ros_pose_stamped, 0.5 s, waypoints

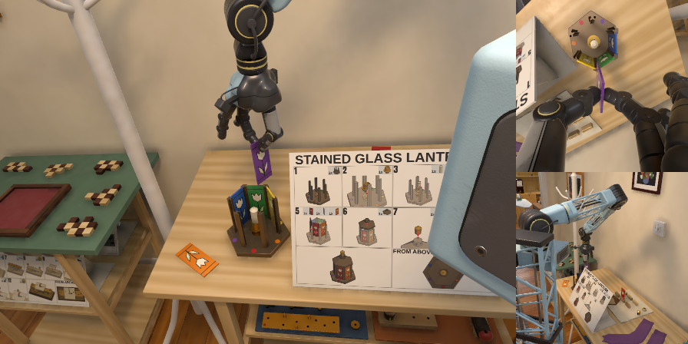R 715 -54 264, 10 0 -100, 98 15 10, 0, tips 0 -12 175, 30 95 176, 0 9 178, -30 102 174. Camera 143 308 680, 69 -42 -60, -59 -79 -13
pose: {position: {x: 0.7148, y: -0.0537, z: 0.2643}, orientation: {x: 0.653, y: 0.756, z: 0.032, w: 0.036}}
gripper: {position: 0.0000}
thumb: {thumb_x: 0.0000, thumb_y: -0.0124, thumb_z: 0.1752}
index: {index_x: 0.0303, index_y: 0.0951, index_z: 0.1762}
middle: {middle_x: 0.0000, middle_y: 0.0087, middle_z: 0.1775}
ring: {ring_x: -0.0303, ring_y: 0.1025, ring_z: 0.1737}

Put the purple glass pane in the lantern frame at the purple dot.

pose: {position: {x: 0.7289, y: -0.0373, z: 0.2662}, orientation: {x: 0.895, y: 0.443, z: 0.017, w: 0.048}}
thumb: {thumb_x: 0.0000, thumb_y: -0.0016, thumb_z: 0.1705}
index: {index_x: 0.0303, index_y: 0.0953, index_z: 0.1761}
middle: {middle_x: 0.0000, middle_y: -0.0076, middle_z: 0.1692}
ring: {ring_x: -0.0303, ring_y: 0.1074, ring_z: 0.1704}
